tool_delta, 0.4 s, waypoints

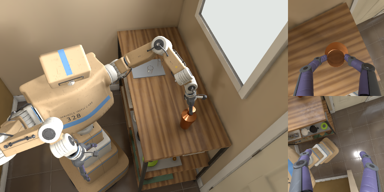R -167 966 333, 29 95 10, -8 13 -99, 126, tips 0 -74 146, 0 74 147. L 365 1100 715, 27 96 -5, -19 0 -98, 40, tips 0 28 145, 0 -28 146. Base. Camera 2182, 6 81 59, 100 -7 0

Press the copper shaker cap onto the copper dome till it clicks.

R500500500500500500500 L500500500500500500486t500475491i500536485 B500500500
